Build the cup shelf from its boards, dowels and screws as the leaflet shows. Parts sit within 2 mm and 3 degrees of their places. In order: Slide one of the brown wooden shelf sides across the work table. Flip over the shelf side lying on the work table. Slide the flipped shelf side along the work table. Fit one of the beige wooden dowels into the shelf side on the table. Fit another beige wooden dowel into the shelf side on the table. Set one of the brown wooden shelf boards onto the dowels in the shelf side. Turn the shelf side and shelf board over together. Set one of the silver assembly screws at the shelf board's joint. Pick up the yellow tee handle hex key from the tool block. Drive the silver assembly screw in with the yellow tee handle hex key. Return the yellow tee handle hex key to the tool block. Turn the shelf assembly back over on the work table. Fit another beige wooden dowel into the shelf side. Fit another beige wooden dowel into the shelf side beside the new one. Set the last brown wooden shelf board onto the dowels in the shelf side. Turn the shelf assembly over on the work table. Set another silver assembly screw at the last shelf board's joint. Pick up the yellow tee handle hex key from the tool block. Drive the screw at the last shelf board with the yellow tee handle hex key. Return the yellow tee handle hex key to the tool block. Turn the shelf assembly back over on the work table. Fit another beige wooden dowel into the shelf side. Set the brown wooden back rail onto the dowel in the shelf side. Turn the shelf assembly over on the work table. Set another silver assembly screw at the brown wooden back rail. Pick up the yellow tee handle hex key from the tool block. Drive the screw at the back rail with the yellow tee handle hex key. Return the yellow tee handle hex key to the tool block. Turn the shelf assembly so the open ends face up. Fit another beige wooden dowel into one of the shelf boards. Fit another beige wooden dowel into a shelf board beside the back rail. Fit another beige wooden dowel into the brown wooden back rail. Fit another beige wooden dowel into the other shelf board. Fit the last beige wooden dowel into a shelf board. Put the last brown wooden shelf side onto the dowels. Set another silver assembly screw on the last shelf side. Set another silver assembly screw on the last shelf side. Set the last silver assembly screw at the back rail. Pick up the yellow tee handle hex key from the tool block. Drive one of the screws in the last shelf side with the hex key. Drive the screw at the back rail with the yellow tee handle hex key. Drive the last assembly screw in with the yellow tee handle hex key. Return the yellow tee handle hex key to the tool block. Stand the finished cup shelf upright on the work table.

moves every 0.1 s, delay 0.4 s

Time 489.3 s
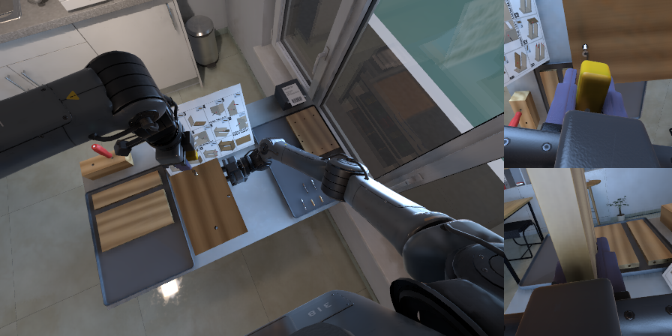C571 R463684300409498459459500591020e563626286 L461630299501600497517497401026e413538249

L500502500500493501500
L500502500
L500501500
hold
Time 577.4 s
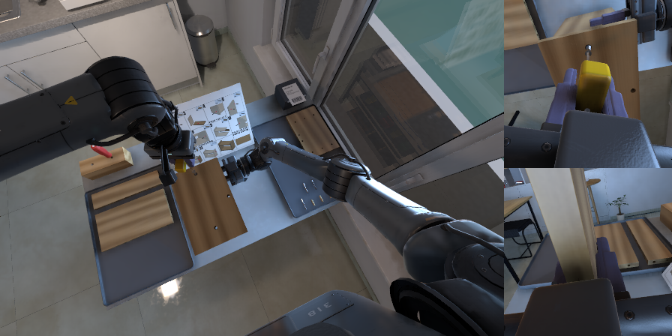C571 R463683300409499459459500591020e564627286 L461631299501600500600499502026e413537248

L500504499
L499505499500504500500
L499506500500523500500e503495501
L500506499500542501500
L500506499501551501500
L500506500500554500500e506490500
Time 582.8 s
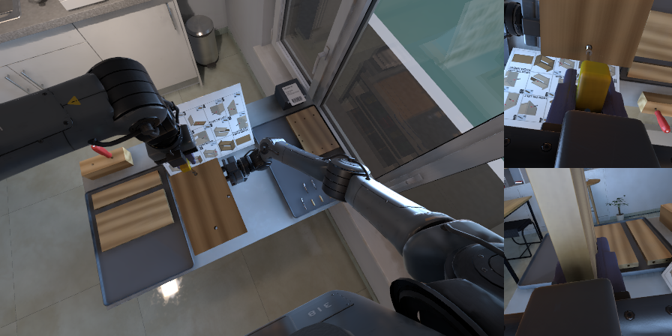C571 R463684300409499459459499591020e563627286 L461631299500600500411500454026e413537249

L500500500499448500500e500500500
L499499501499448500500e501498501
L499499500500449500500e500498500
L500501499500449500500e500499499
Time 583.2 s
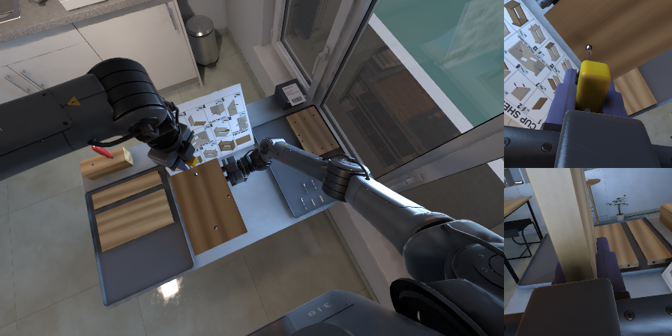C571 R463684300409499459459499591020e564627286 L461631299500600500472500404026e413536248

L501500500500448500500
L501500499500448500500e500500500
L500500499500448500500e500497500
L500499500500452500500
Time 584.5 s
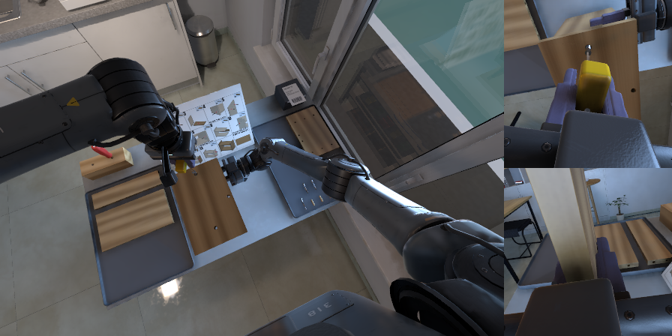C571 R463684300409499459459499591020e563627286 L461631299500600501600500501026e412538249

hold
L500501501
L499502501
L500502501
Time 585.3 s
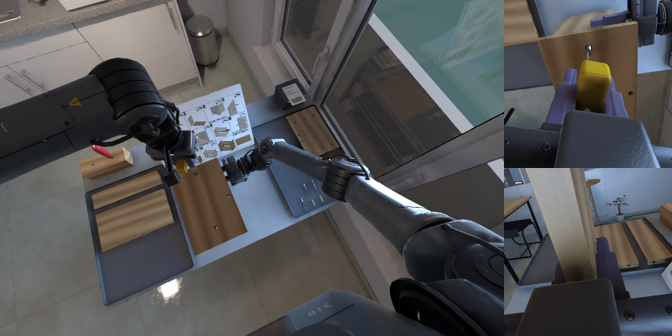C571 R463684300409499459459500591020e563627286 L461632299500600500600500507026e412539249

L500505500500504500500
L499505500500522500500e502496499
L500505499500542500500
L500505499500552500500e504490500
L500505499500554500500
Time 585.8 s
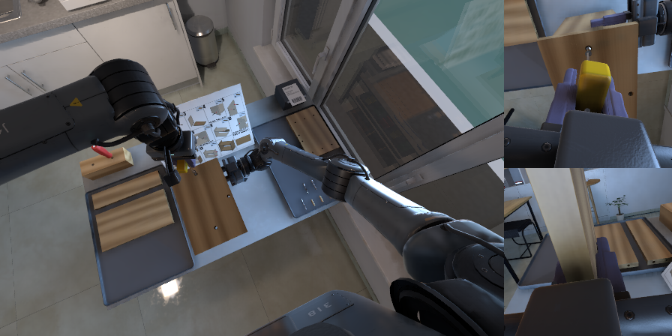C571 R463684300409499460460500591020e563627286 L461632299500600500600500506026e413540249

L500505500500555500500e506489500
L500505499500555500500
L500505498501554500500
L501505498501554500500e509489500
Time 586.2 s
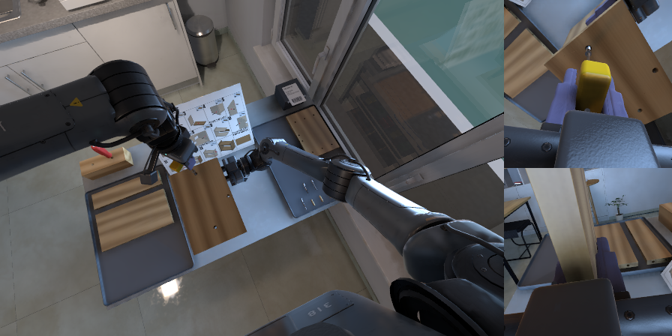C571 R463684300408499460460500592020e564627286 L461632299501600500585500448026e414536249

L502505499500555501500
L502505499500553501500
L501505499500540500500
L500505499500526499500e505495501
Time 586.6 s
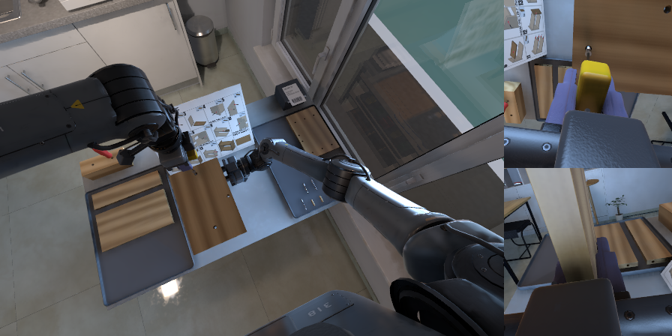C571 R463684300408499460460500592020e564627286 L460632299501600501521501402026e416531248

L500505499500520499500
L501505499500519500500
L501505499500520500500
L501505499500522500500
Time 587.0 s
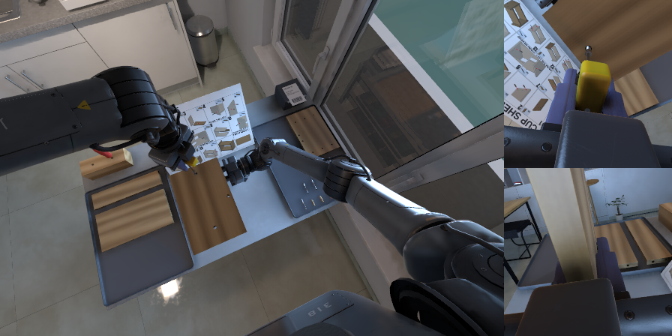C571 R463684300408499460460500592020e564627286 L461632300500600500458500409026e420526248

L502505499500534500500e504499501
L502505499500548500500e504500502
L502505499500554500500e501502501
L503505499500554500500
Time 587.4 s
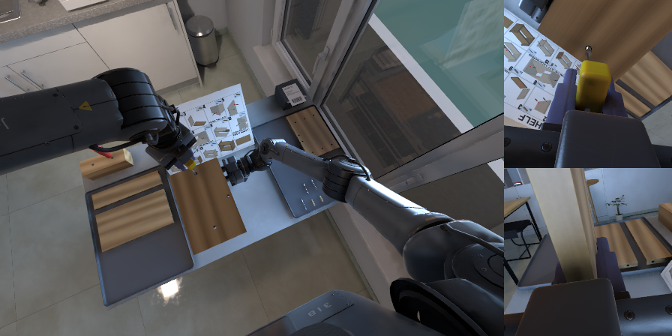C571 R463684300408499460460500592020e564627286 L461632300500600500435500424026e421524248

L502505498500554499500e499502501
L502505498500555499500e496503501
L501505498500555499500e496505501
L501505498500555499500
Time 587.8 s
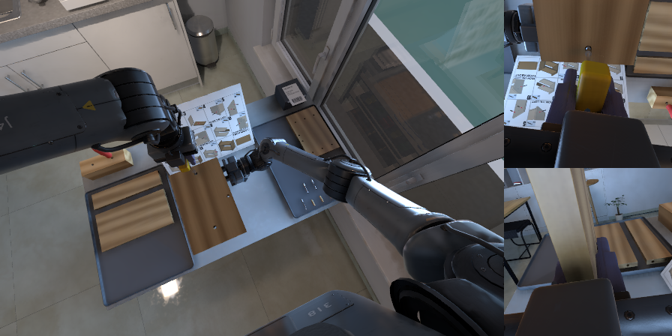C571 R463684300408499460460500592020e564627286 L461632300499600500401499483026e423522248

L501505498500555499500e499503501
L502505498500554500500
L501505497500554500500e500504502
L501505498499555500500e498505501
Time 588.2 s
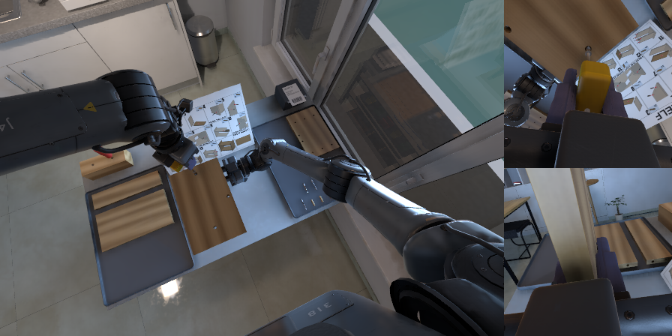C571 R463684300408499460460500592020e564627286 L461632300499600501419499559026e423522248

L501505498499555500500e498505501
L501505498500551500500
L500505498500532499500
L500505499499513499500
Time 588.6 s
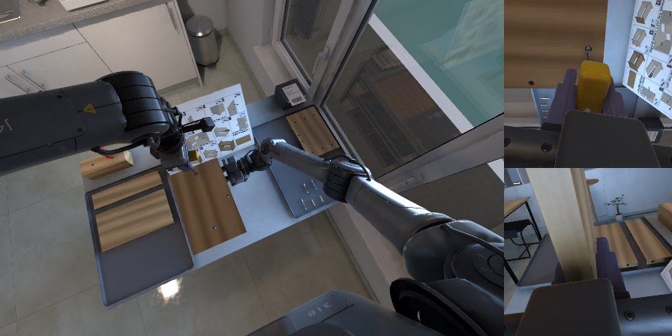C571 R463684300408499460460500592020e564627286 L461632299499600501487499599026e423522248

hold
hold
L501503498500501500500
L501501498500500500500
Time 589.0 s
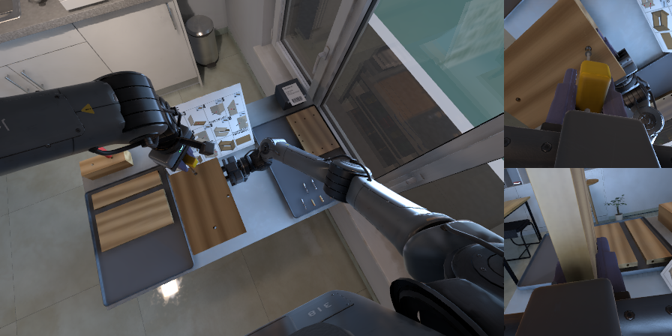C571 R463683300408499460460500592020e564627286 L461632299500600501542499591026e423521247

L501498498500500500500
L501496499500496500500
L501496500500478500500
L500498501499459499500
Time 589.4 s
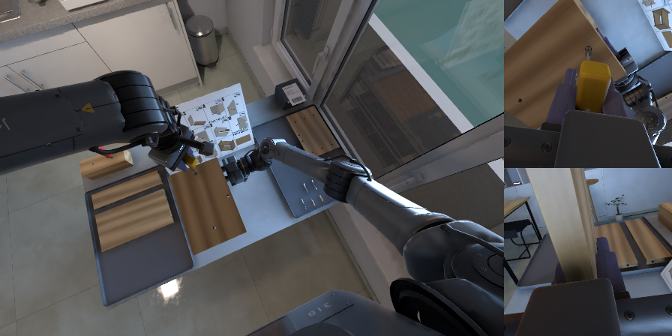C571 R463683300408499460460500592020e564627286 L461632299500600501542499591026e424521247

L500499501500450499500
L501500501500448500500
L501501501500448500500
L500501501500448500500e494511502
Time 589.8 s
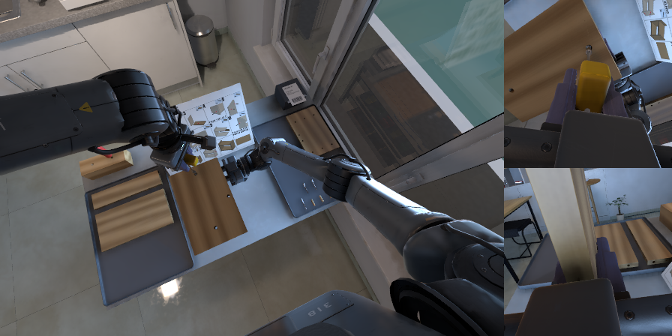C571 R463683300409499459459500591020e564627286 L462631299500600501520499598026e423521247

L499500500500448500500
L500500501500449500500
L500500501500449500500
L500500500500448500500
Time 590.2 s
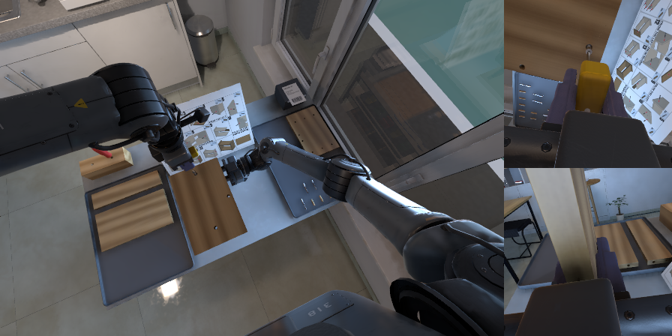C571 R463683300409499459459500591020e564627286 L462631299500600500443500582026e418528248

L499500500500448500500e495510501
L499500500500448500500
L499500500500448500500e498503500
L499500500500448500500e500499500
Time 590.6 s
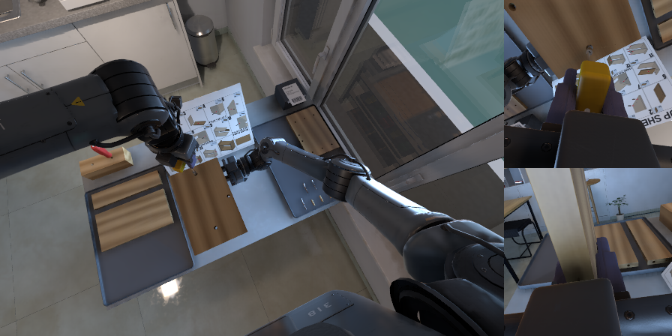C571 R463683300409499459459499591020e564627286 L462631299500600500401500517026e415533248

L499499500500449500500e499500500
L499500500500449499500e500498499
L499500499500448499500
L500499499500448500500e500501500
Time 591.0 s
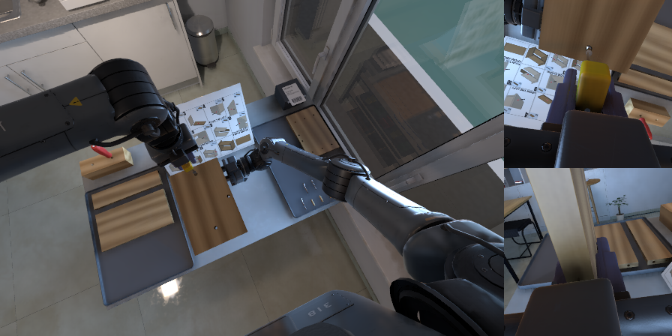C571 R463684300409499459459499591020e563627286 L461631299500600500420500441026e413537249

L499500500499448500500e502498500
L500500501499448500500e500500500
L500500500500448500500e500499500
L500500500500448500500e499500500
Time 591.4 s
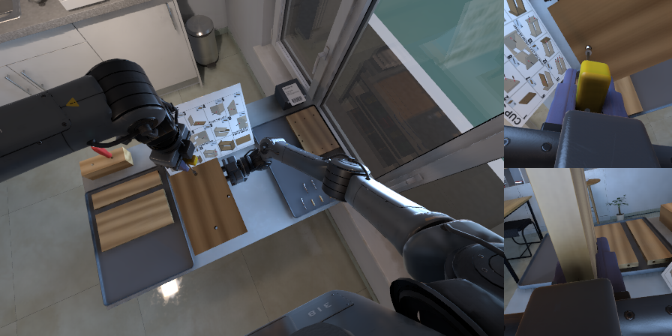C571 R463684300409499459459499591020e563627286 L461631299501600501486501401026e413537248

L500500500500448500500e500498499
L500500500500448500500e500499500
L501500500500449500500
L500499500500452499500
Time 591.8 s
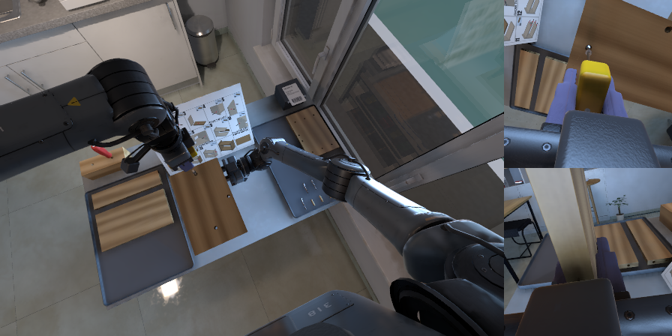C571 R463684300409499459459499591020e563627286 L461631299500600500562500421026e413537248

L500500499500470500500
L499500500500490500500
hold
L500500500500500500500
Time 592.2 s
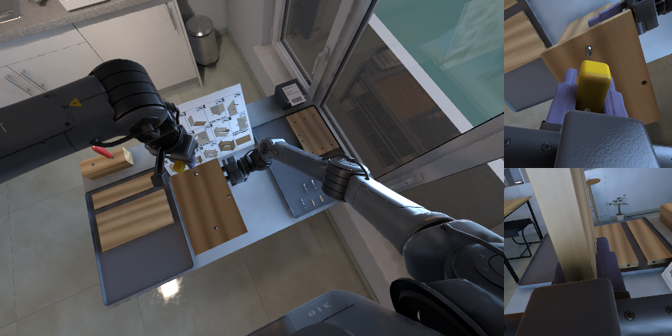C571 R463684300409499459459499591020e563627286 L461632299500600500599500489026e413538249

hold
L500500500500499500500
L500500500500493500500e501498500
L500500501500489500500
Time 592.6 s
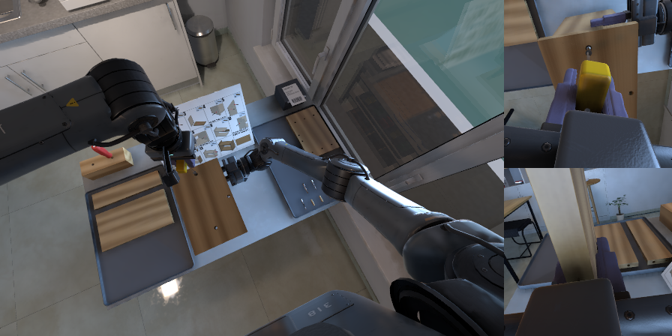C571 R463684300409499459459499591020e563627286 L461632299501600501600499506026e412540249

L500501501500492500500
hold
L500501500
L500502501
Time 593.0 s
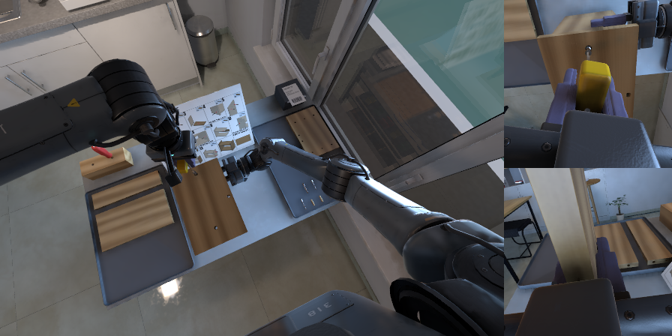C571 R463684300409499459459499591020e563627286 L461632299500600501599499514026e412540249

L500502500
L500502500
hold
hold
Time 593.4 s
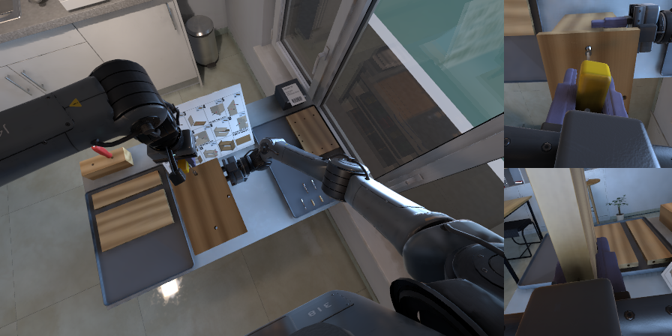C571 R463684300409499459459500591020e563627286 L461633299500600500598500518026e412541249

L500504499
L500505500500504500500
L500505499500522500500
L500505499500542500500e503493499
L500505499500551500500
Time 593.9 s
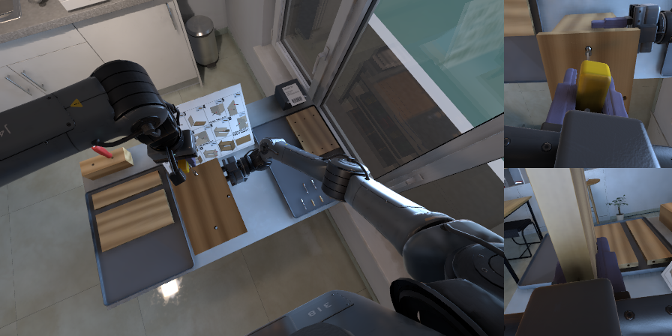C571 R463684300409499460460500591020e563627286 L461633299500600501598500518026e412541249

L500505499500554500500
L501505500500555500500e506489501
L501505500500553500500
L501505500500540500500
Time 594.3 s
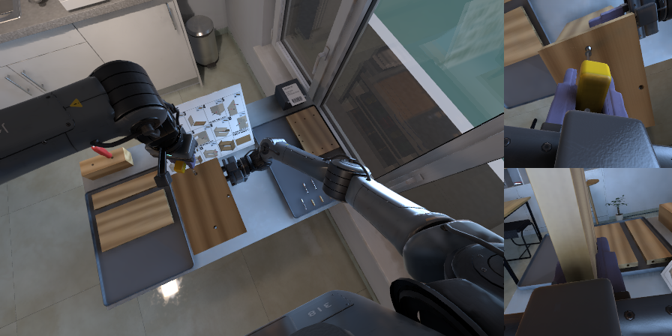C571 R463684300408499460460500592020e564627286 L461632299500600501597500477026e413539249

L501505498501526500500
L501505498501521500500
L500505499500520499500e503496500
L500505500499520499500
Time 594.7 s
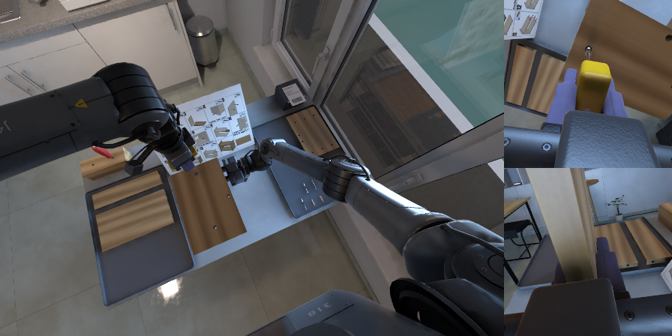C571 R463684300408499460460500592020e564627286 L461633300500600500555500416026e415534249

L501505499500522500500
L501505498501535500500
L502505499500548500500
L502505499500553500500e511489501
